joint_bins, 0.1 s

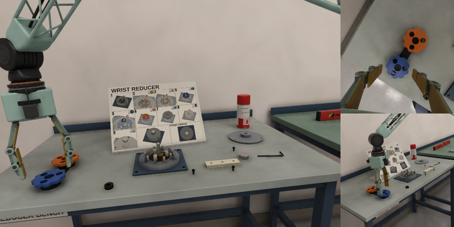R joints 25 56 71 0 53 -140, 906 -401 73, 0 0 -100, -91 -42 0, 112. Torso joints 153. Base. Camera 548 222 367, -7 -97 -25, -99 9 -6

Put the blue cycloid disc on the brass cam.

128 129 128 128 127 128 163 128 128 128 128
